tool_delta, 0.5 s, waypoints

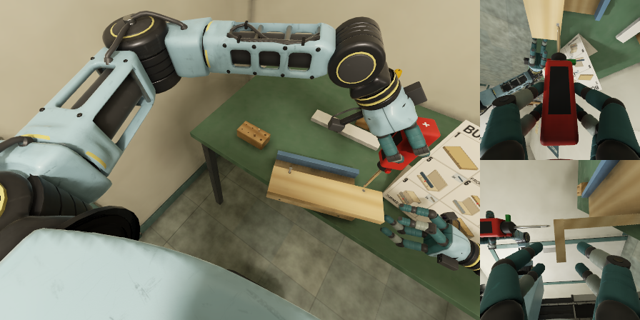R 372 504 161, -86 0 50, -3 100 -6, 49, tips 18 -32 131, 19 32 131, -19 32 131, -19 -32 131. L 309 313 245, 71 69 -15, 19 2 98, 35, tips 19 24 129, 19 -27 130, -19 -27 130, -19 23 130. Base. Head 27 56. Camera 674, 0 83 55, 100 0 0

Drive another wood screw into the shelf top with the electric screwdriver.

R497502504500501492499t500500500i500500500m500500500r500500500 L500500499500500500485t500463480i500552464m500552464r500450463 B500500500
